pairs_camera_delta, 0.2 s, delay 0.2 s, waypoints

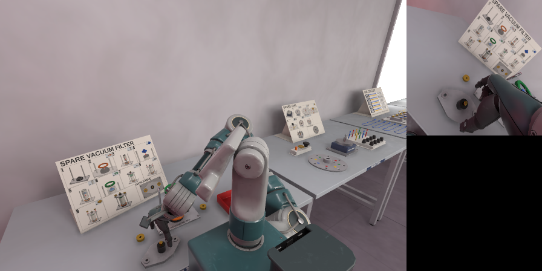R -147 338 710, 2 93 37, -71 -24 66, 61, tips 16 -5 124, 15 98 126, 7 43 74, -10 40 66, -21 39 59. Base. Camera 657, -2 -93 -37

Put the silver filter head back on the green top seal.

position x=-1 y=+17 z=+5 rotation rx=-0.4 ry=-0.5 rz=+0.3 grip=-1 thumb thumb_x=+0 thumb_y=+0 thumb_z=+0 index index_x=+0 index_y=+0 index_z=+0 middle middle_x=+0 middle_y=+0 middle_z=+0 ring ring_x=+0 ring_y=+0 ring_z=+0 little little_x=+0 little_y=+0 little_z=+0 | base forward=+0 left=+0 turn_left=+0.0
